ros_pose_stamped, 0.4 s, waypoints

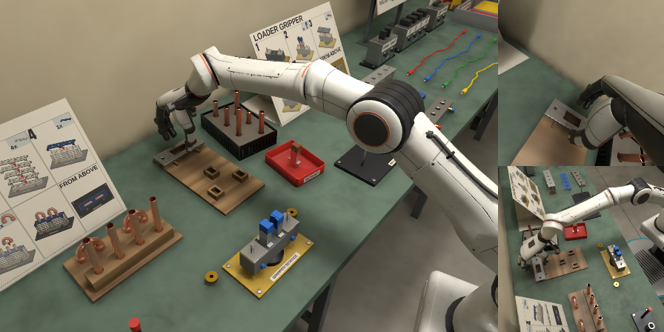R 897 -171 59, 0 0 -100, 96 -26 0, 66, tips 21 23 177, 33 110 178, 9 110 178, -14 57 94, -31 56 85. Base. Camera 314 508 724, 35 -67 -66, -88 -47 1
pose: {position: {x: 0.8973, y: -0.1710, z: 0.0589}, orientation: {x: 0.795, y: 0.607, z: -0.002, w: 0.001}}
gripper: {position: 0.0659}
thumb: {thumb_x: 0.0213, thumb_y: 0.0230, thumb_z: 0.1769}
index: {index_x: 0.0335, index_y: 0.1102, index_z: 0.1777}
middle: {middle_x: 0.0087, middle_y: 0.1102, middle_z: 0.1776}
ring: {ring_x: -0.0138, ring_y: 0.0573, ring_z: 0.0937}
little: {little_x: -0.0305, little_y: 0.0556, little_z: 0.0847}
base: {forward: 0.0000, left: 0.0000, turn_left: 0.000}

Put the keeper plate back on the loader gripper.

pose: {position: {x: 0.8950, y: -0.1722, z: 0.0334}, orientation: {x: 0.795, y: 0.607, z: -0.001, w: 0.001}}
gripper: {position: 0.0658}
thumb: {thumb_x: 0.0211, thumb_y: 0.0223, thumb_z: 0.1770}
index: {index_x: 0.0334, index_y: 0.1100, index_z: 0.1773}
middle: {middle_x: 0.0085, middle_y: 0.1101, middle_z: 0.1781}
ring: {ring_x: -0.0138, ring_y: 0.0573, ring_z: 0.0945}
little: {little_x: -0.0302, little_y: 0.0554, little_z: 0.0854}
base: {forward: 0.0000, left: -0.0002, turn_left: 0.000}
